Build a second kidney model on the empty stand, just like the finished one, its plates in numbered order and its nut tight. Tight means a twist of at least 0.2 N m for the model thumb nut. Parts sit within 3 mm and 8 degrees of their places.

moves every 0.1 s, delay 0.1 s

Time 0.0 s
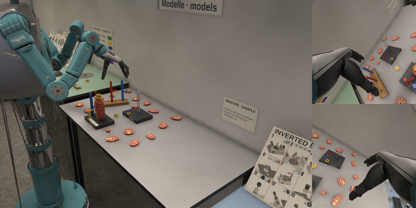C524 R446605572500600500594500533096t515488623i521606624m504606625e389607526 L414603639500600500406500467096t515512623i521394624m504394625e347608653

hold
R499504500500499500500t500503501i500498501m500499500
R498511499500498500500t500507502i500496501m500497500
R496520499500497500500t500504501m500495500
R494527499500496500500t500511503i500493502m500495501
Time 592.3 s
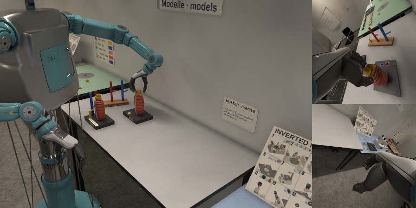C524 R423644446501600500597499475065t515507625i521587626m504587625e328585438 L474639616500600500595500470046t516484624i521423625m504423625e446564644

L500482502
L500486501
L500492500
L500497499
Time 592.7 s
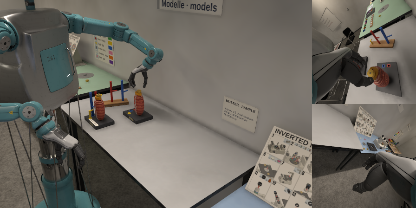C524 R423644446501600500597499475065t515507625i521587626m504587625e328585438 L474632617500600500595500470046t516484624i521423625m504423625e446561646

hold
L500500500
hold
L499500501
L494500504500501500500e498495507
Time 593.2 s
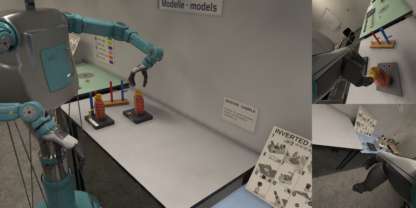C524 R423644446501600500597499475065t515507625i521587626m504587625e328585438 L474632616500600500595500470046t516484624i521423625m504423625e446561647

L487500508500502500500t500499500
L479500513500503500500
L473501517500504500500
L467501521500505500500i500501500m500501500
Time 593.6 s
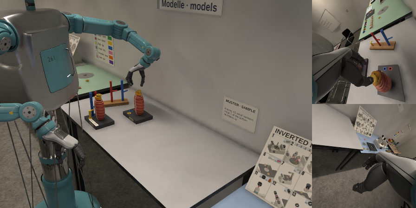C524 R423644446501600500597499475065t515507625i521587626m504587625e328586437 L469632620500600500594500467046t516483624i521423625m504423625e444559652

L463502523500505501500t499499500
L462503525500505501500t500496500i500502500m500502500
L463503525500506500500t500499500m500501500
L462502525500506500500t500497500i500502500m500502500
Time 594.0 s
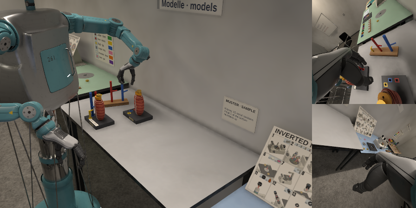C524 R423644446501600500597499475065t515507625i521587626m504587625e328586437 L452633631501600500591499459042t515481624i521424625m504424625e431557668

L462502524500505501500t500501500i501500500m500501500
L462502523500505501500
L462503524500506501500t500501500
L463505525500506501500i500501500
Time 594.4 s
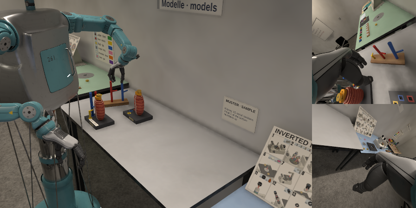C524 R423644446501600500597499475065t515507625i521587626m504587625e328586437 L436634641501600500588499452041t515481624i522425625m504425625e419555678

L464508525500505500500
L465513525500505500500
L467518524500505500500i499500500
L470524522501505501500t500499500
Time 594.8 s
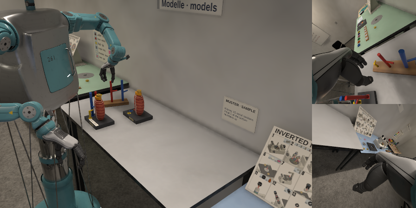C524 R423644446501600500597499475065t515507625i521587626m504587625e328586437 L421638652501600499583499445041t515481624i522426625m504425625e407552685

L474528521501504501500
L478530519500503500500
L482530515500503500500
L486528511500503500500
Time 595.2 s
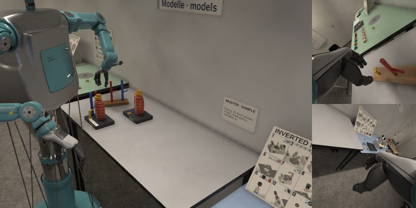C524 R423644446501600500597499475065t515507625i521587626m504587625e328586437 L410650660500600500580500440040t515481624i521426625m504425625e405554685

L491525507
L496521504
L498517502
L499511500
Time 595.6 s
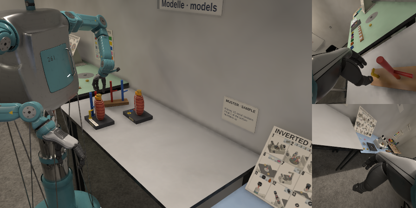C524 R423644446501600500597499475065t515507625i521587626m504587625e328586437 L406661663500600500579500438040t515481624i521426625m504425625e408558683

L500507499e507502496
hold
hold
hold
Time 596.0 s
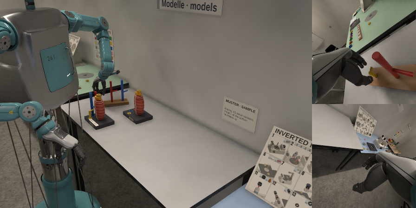C524 R423644446501600500597499475065t515507625i521587626m504587625e328585438 L406663663500600500579500438040t515481624i521426625m504425625e410558682

hold
L500502500
L501505500
L500507500t500496500i500502500m500502500
L500509500t500499500i500501500m500501500
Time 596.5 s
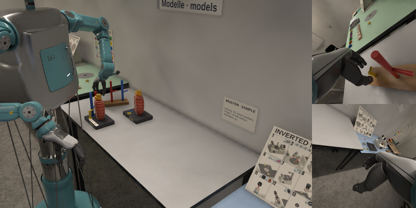C524 R423644446501600500597499475065t515507625i521587626m504587625e328585438 L407665663500600500579500439040t515481624i521426625m504425625e410559682

L500511500t500497500i500502500m500502500
L501512500i501502500m500503500
L500511500t500498500i500501500m500501500
L500510500t500494499i500504499m500502499
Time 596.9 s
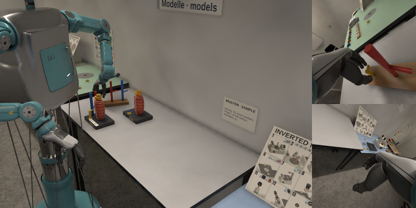C524 R423644446501600500597499475065t515507625i521587626m504587625e328585438 L407669663500600500579500438034t516478624i521428625m504428625e413563680

L500509500t500497500i500504500m500503500
L499507499i500501500m500501500
L499505500i500499501m500501501
Li500500501
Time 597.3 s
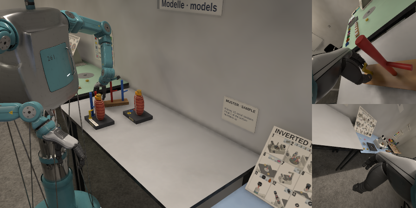C524 R423644446501600500597499475065t515507625i521587626m504587625e328585438 L406673663500600500579500439029t516474624i521431625m504430625e414565679

Lt500495499i500504499m500502499
Lt499500500i500501500m500501500
Lt500496499i500503499m500502499
Lt500500501i500501500m500502500
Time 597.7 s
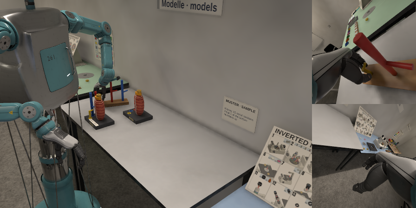C524 R423644446501600500597499475065t515507625i521587626m504587625e328585438 L406673663500600500579500438024t515472624i521433625m504432625e414565679

Lt500497500i500504500m500505500
Lt500498501
Lt500496500i500503500m500504500
Li500504500m500505500
Lt500496500i500504500m500505500
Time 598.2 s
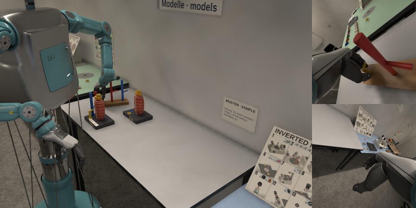C524 R423644446501600500597499475065t515507625i521587626m504587625e328585438 L406673663500600500579500439017t516469624i521437625m504437625e414565679

Lt500496500i500504500m500505500
Lt500496500i500504500m500505500
Lt499496500i500504500m500505500
Lt499496500i500504500m500505500
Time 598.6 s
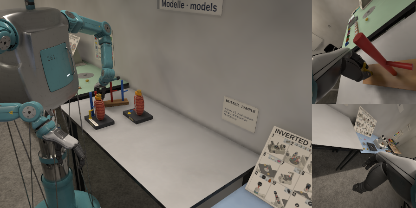C524 R423644446501600500597499475065t515507625i521587626m504587625e328585438 L406673663500600500579500439007t516465624i521442625m504443625e414565679

Lt500501500i500505500m500500499
Lt500495498i500502499m500502499
Lt501490496i500504498m500503498
Lt501488497
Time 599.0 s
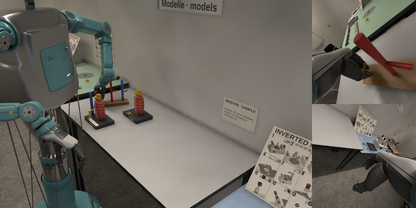C524 R423644446501600500597499475065t515507625i521587626m504587625e328585438 L406673663500600500579500439005t515465624i521444625m504444625e414565679

Lt501491497
Lm500504498
Li499505498
L501498500
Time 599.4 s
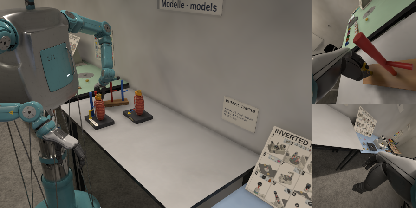C524 R423644446501600500597499475065t515507625i521587626m504587625e328585438 L406673663500600500579500439004t516463624i521444625m504445625e414565679

L501496500
L500494500
L499493501
L500492501
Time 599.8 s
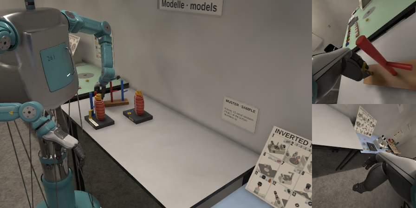C524 R423644446501600500597499475065t515507625i521587626m504587625e328585438 L406671663500600500579500438004t516463624i521444625m503445625e413563680

L500491500
L500491500
L500491500
L500492500
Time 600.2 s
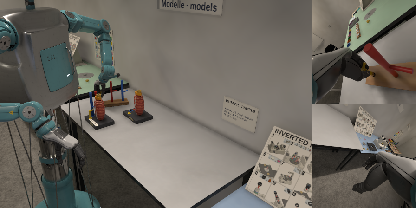C524 R423644446501600500597499475065t515507625i521587626m504587625e328585438 L406667663500600500579500438004t516463624i521444625m503445625e411561681

L500492500t499492498
L500492500
L500493500
L500495499
